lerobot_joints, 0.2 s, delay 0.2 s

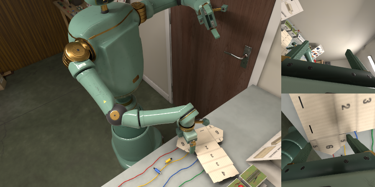R joints 52 18 -53 66 82 -110 20, 533 -165 907, 1 1 -100, 77 -63 0, 103. L joints 92 70 -83 117 -27 13 1, 501 159 1344, 54 -84 0, -31 -20 93, 110. Torso joints 435. Base. Camera 726 -660 1737, -48 56 -68, 83 55 -13
{"right_j1.pos": 52.5, "right_j2.pos": 18.0, "right_j3.pos": -53.2, "right_j4.pos": 66.3, "right_j5.pos": 82.1, "right_j6.pos": -109.6, "right_j7.pos": 19.6, "right_grip.pos": 94, "left_j1.pos": 92.1, "left_j2.pos": 70.2, "left_j3.pos": -83.3, "left_j4.pos": 117.5, "left_j5.pos": -26.9, "left_j6.pos": 13.1, "left_j7.pos": 1.4, "left_grip.pos": 100, "t1.pos": 434.7, "forward.pos": 0.0, "left.pos": 0.0, "turn_left.pos": 0.0}

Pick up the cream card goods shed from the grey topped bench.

{"right_j1.pos": 53.2, "right_j2.pos": 18.3, "right_j3.pos": -52.9, "right_j4.pos": 67.4, "right_j5.pos": 83.8, "right_j6.pos": -111.9, "right_j7.pos": 21.3, "right_grip.pos": 92, "left_j1.pos": 92.1, "left_j2.pos": 70.2, "left_j3.pos": -83.3, "left_j4.pos": 117.5, "left_j5.pos": -26.9, "left_j6.pos": 13.1, "left_j7.pos": 1.4, "left_grip.pos": 100, "t1.pos": 434.8, "forward.pos": 0.0, "left.pos": -0.1, "turn_left.pos": 0.0}
